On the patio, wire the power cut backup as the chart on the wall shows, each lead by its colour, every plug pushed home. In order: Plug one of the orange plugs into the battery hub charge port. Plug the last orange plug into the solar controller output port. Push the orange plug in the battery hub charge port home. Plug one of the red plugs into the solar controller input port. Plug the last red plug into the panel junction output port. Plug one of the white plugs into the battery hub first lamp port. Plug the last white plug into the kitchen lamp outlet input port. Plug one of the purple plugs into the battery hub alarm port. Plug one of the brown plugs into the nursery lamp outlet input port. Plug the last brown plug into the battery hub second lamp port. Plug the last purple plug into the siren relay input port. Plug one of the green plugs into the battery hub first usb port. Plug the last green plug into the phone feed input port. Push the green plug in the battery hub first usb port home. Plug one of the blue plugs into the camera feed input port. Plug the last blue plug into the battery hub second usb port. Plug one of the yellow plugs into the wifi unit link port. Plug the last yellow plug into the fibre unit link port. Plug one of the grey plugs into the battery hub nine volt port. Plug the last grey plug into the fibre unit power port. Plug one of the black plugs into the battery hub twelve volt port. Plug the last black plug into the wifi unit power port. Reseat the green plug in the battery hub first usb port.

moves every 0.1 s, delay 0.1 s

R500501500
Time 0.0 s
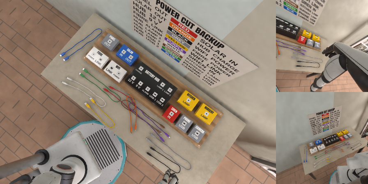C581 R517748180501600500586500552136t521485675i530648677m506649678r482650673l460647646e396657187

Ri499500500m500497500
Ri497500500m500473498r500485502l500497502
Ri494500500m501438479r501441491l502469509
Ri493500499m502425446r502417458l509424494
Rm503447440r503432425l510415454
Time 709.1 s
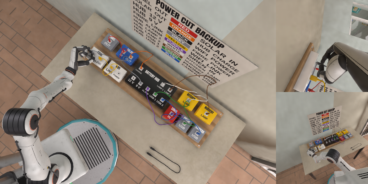C581 R423800366583535543454500589000t525552654i526578657m510564589r486561580l469559572e385686255

R500503499i501496498
R500504499t501505497i501496498
R500505499i501495498
Rt502507496i501494497
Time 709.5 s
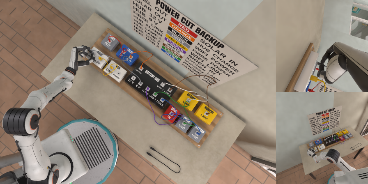C581 R423801366583535544454499589000t525552654i526578657m510564589r485562579l469560572e385686255

Rt502508496i501493497
Rt502509496i501492496
Rt502510495i501491495
Rt502511495i502490495
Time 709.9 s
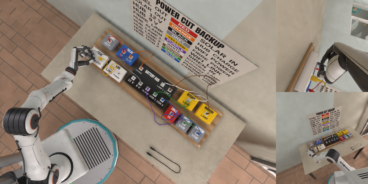C581 R423801366583535544454499589000t525552654i526578657m510564589r485562579l469560572e385687255

R501504499
hold
hold
hold
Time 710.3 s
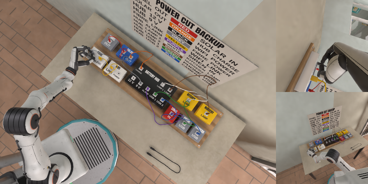C581 R423801366583535544454499589000t524553654i526578657m510564589r485562579l469560572e385687255

R500504498t503515492i503486492
R500506498t503516492
R500507498t503517492i502484492
R500507497i502484491
R500506498
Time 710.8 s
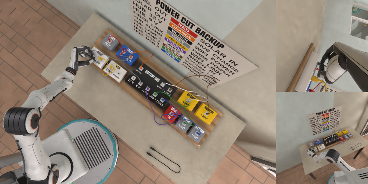C581 R423802366583535544454499589000t524553654i526578657m510564589r485562579l469560572e385687256

R500507498
hold
R501507498
R501507498
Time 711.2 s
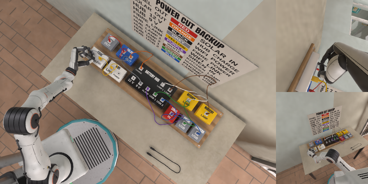C581 R423802366583535544454499589000t523553654i526578657m510564589r485562579l469560572e385687256

R501507498
hold
R501506498
R501506498
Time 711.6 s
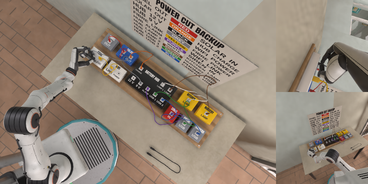C581 R423803366583535544454499589000t523553655i526578657m510564589r485562579l469560572e385688256

R501507498
hold
hold
R500501500500500500500t503509496i502492496
Rt501500500i500499500l500500501
